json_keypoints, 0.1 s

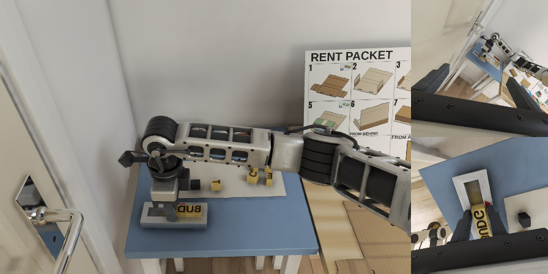R 430 -509 34, 0 0 -100, -1 -100 0, 31. L 413 57 307, 16 -94 -29, -89 -27 37, 110. Camera 317 -48 648, 5 -75 -66, -100 -4 -4
{"right": {"points": [430.3, -509.6, 154.0, 430.7, -483.7, 34.0, 430.1, -535.1, 33.9]}, "left": {"points": [393.7, 170.3, 342.3, 355.1, 39.9, 331.4, 470.9, 74.4, 283.3]}}

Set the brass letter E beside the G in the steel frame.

{"right": {"points": [430.3, -509.5, 163.0, 430.7, -483.7, 43.0, 430.1, -535.0, 42.9]}, "left": {"points": [393.8, 170.4, 342.1, 355.2, 39.9, 331.1, 471.0, 74.5, 283.1]}}
